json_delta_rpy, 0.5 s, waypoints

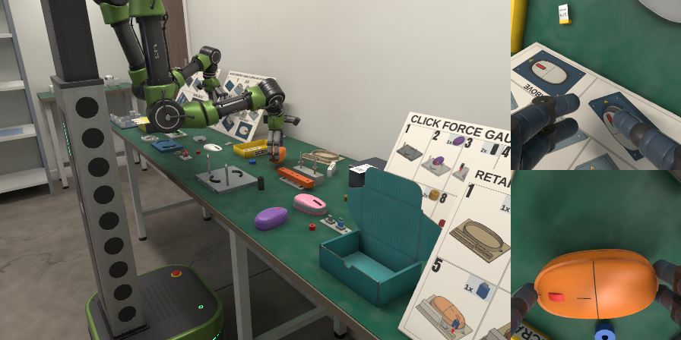R 474 -223 57, 2 4 -100, -73 -69 -5, 95, tips 0 -57 146, 12 55 147, -12 55 147. L 508 282 132, 13 -46 -88, -23 85 -48, 28, tips 0 23 145, 12 -22 146, -12 -22 146. Base. Camera -295 -1385 505, 47 81 -35, 85 -52 -5

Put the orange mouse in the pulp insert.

{"right": {"position": {"x": 58.5, "y": -10.8, "z": 30.6}, "rotation": {"roll": 25.0, "pitch": -17.2, "yaw": -24.0}, "grip": 0.64, "thumb": {"thumb_x": 0.0, "thumb_y": 14.3, "thumb_z": 1.1}, "index": {"index_x": 0.0, "index_y": -11.7, "index_z": 0.9}, "middle": {"middle_x": 0.0, "middle_y": -11.7, "middle_z": 0.9}}, "left": {"position": {"x": 0.0, "y": -0.1, "z": 0.0}, "thumb": {"thumb_x": 0.0, "thumb_y": 0.2, "thumb_z": 0.1}, "index": {"index_x": 0.0, "index_y": -0.3, "index_z": 0.1}, "middle": {"middle_x": 0.0, "middle_y": -0.3, "middle_z": 0.1}}, "base": {"forward": 0.1, "left": 0.1, "turn_left": 0.0}}
